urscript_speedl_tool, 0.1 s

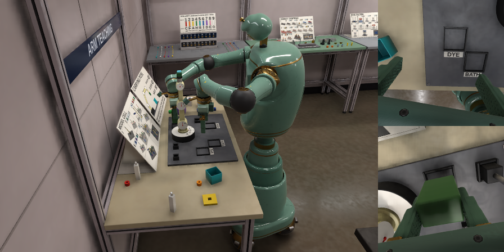R -121 783 1516, 0 100 -1, -5 1 100, 50. L 45 675 1191, 1 100 0, 15 0 99, 110. Base. Camera 1727, -2 50 87, 100 5 0

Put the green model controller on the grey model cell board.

speedl(in_tool([0.003, -0.002, 0.012, 0.00, 0.00, 0.00]), a=5) # right
rq_move(163) # right
speedl(in_tool([0.000, 0.000, 0.000, 0.00, 0.00, 0.00]), a=5) # left
rq_move(0) # left
set_base([0.000, 0.000, 0.00])
